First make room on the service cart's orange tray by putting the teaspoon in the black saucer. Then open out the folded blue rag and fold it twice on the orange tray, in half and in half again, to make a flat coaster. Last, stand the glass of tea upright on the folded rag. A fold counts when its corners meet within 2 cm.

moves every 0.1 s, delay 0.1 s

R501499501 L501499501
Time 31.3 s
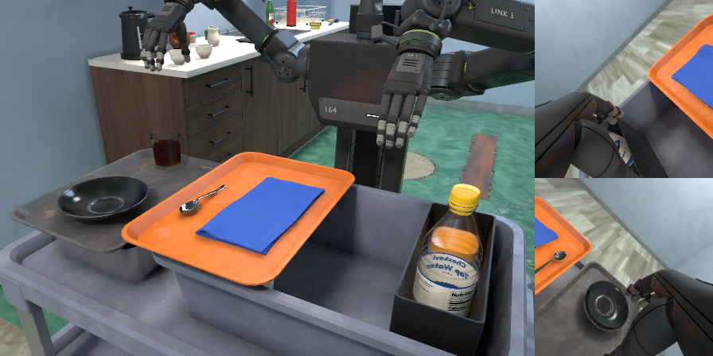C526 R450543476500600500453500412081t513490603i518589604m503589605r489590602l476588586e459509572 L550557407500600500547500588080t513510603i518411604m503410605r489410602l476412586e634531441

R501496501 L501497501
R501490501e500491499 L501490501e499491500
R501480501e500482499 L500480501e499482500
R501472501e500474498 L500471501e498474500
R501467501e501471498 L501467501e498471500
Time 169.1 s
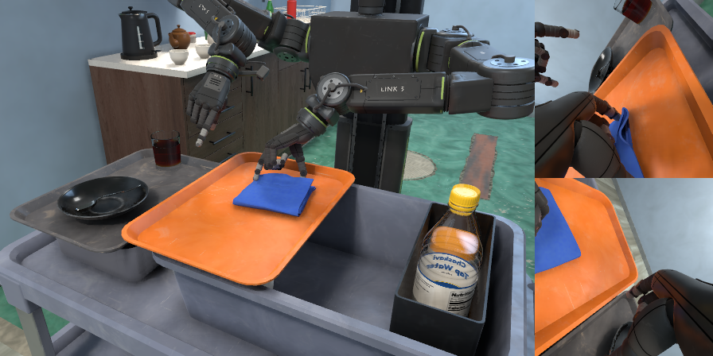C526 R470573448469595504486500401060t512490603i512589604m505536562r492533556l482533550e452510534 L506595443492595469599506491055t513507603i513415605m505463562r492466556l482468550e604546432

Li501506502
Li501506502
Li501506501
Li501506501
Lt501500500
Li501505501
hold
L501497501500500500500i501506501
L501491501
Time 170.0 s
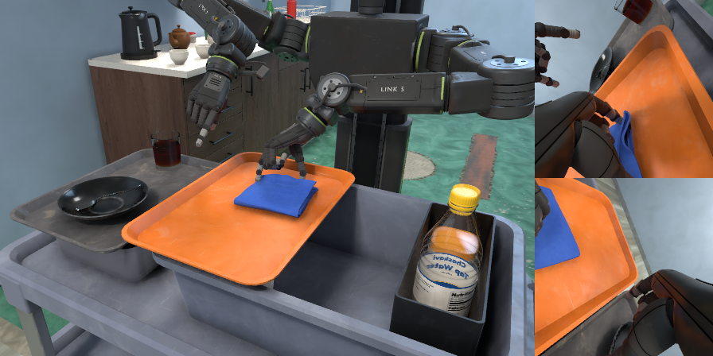C526 R470573448469595504486500401060t512490603i512589604m505536562r492533556l482533550e452510534 L506595443491595469599506491053t514507603i513420605m505463562r492466556l482468550e604546432

L502485500500501500500t499502501i500505501
L503481498500503499500t499503501
L504481495500506498500t499503500i499492499
L506482492501511497500i500488498
L507484489501516497500i500489498
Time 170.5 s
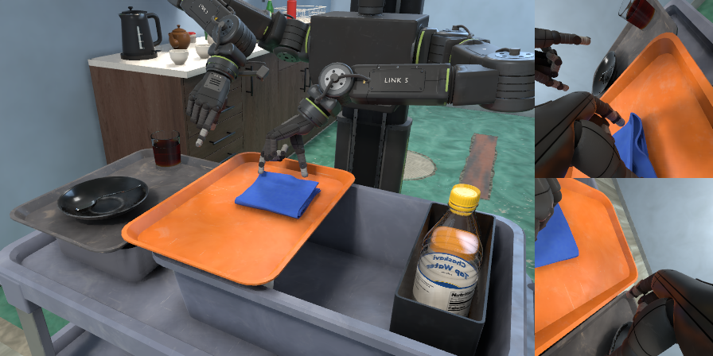C526 R470573448469595504486500401060t512490603i512589604m505536562r492533556l482533550e452510534 L507589441491595470599504486057t513510603i513416605m505463562r492466556l482468550e606542432

L508485488501519497500
L508486487501519497500
L506488489501516497500
L505491493501512498500
L503495496
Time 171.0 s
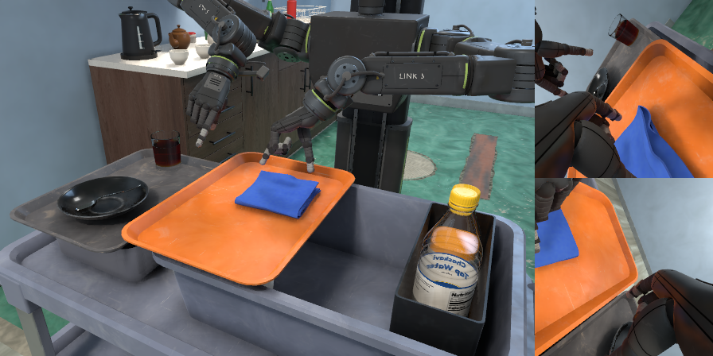C526 R470573448469595504486500401060t512490603i512589604m505536562r492533556l482533550e452510534 L510585437489596474594501465060t513511603i513412604m505463562r492466556l482468550e609539432

hold
hold
hold
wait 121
L502499500501497501500
L504498498503494502500e505498500
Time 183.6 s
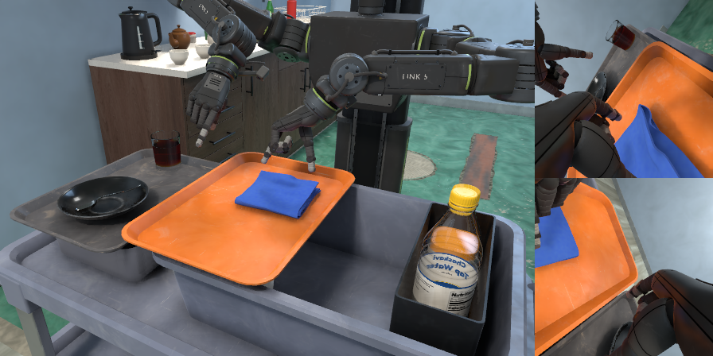C526 R470573448469595504486500401060t512490603i512589604m505536562r492533556l482533550e452510534 L510584436489596475592501461060t513511603i513412604m505463562r492466556l482468550e610539432

L506497495505489503500e510498500
L508496493506484504500e512499500
L509497492507481505500e514499501
R501500500 L510496490508479505500
R504501498499501497500 L511496490508478506500
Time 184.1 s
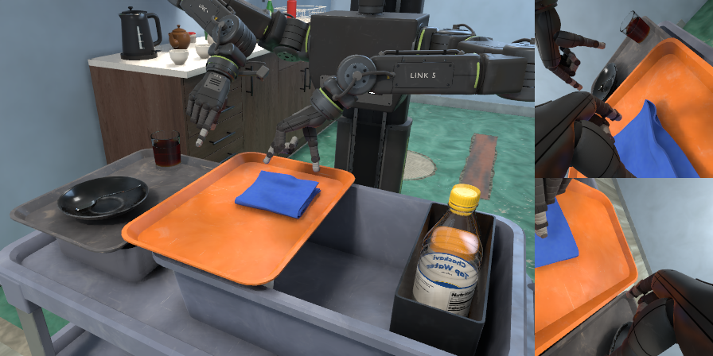C526 R470573448469595504486500401060t512490603i512589604m505536562r492533556l482533550e452511534 L512583434488597479597507479060t513511603i513412604m505463562r492466556l482468550e615539432

R508503496498502494500 L511495489509478506500
R513506492497504488500e499504491 L511496490509478506500
R517509489496506484500 L511496490509478506500
R521511486496507481500 L510496490508477506500
R523513485495507479500 L510497490508477506500
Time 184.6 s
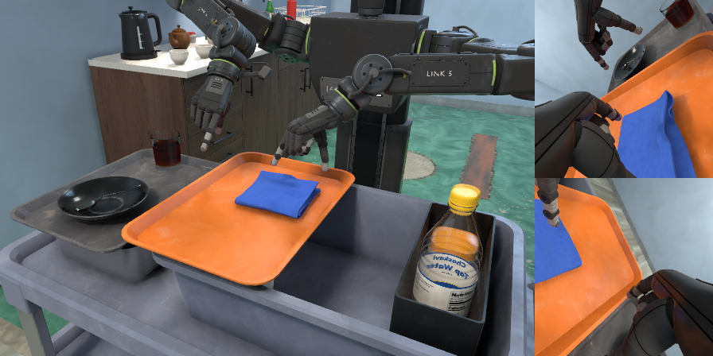C526 R474575445482598502481499402060t512490603i512589604m505536562r492533556l482533550e452513532 L516581430485598487598516510060t513511603i513413604m505463562r492466556l482468550e621539433

R524513484494507478500 L509498491508477506500
R524513484494507477500 L508499493509478506500
R522513486495507479500 L505500495508478507500
R520513487495507481500 L503502497507478509500
R519514489495505484500 L502504499505478510500
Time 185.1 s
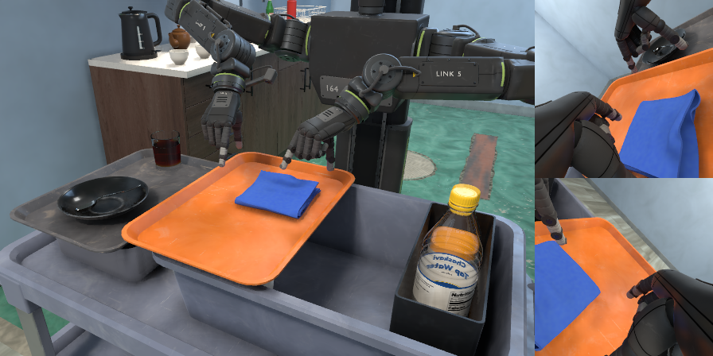C526 R484581439511599497472500404060t512490603i512589604m505536562r492533556l482533550e451520528 L519581427480598493588521542060t513511603i513413604m505463562r492466556l482468550e624543433

R519516490495504486500 L500504500504478511500
R518518491495503488500e500516490 L499506502504478511500
R517519492495503489500e501515490 L498507503504479512500
R513518494496502492500e501514491 L497507504504479512500
R509517496 L496507504504479512500
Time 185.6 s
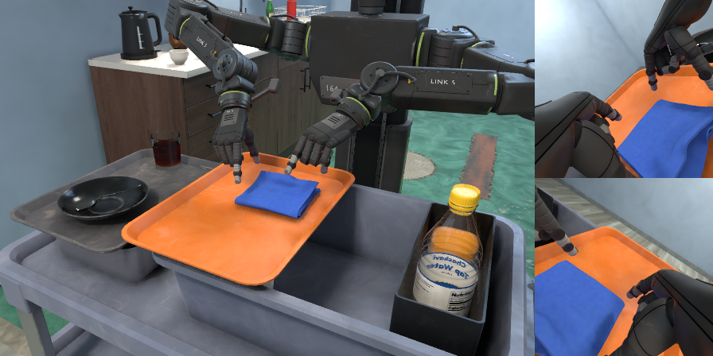C526 R492588434529595489466500406060t512490603i512589604m505536562r492533556l482533550e451526524 L518583426468594492568529567060t513511603i513413604m505463562r492466556l482468550e623550434

R505515499 L496507505504479511500
R503514500 L496507505503481510500
R501512501 L497505504503484509500
R501509501 L498504503502488507500
R501506501 L499502502
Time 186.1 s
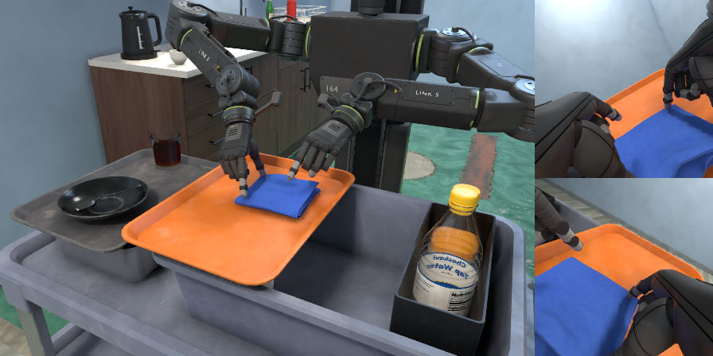C526 R494594433531594488466499406060t512490603i512589604m505536562r492533556l482533550e451530523 L516586428457589486543533584060t513511603i513413604m505463562r492466556l482468550e619558434

hold
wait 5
L501500500
hold
Ri501501500
hold
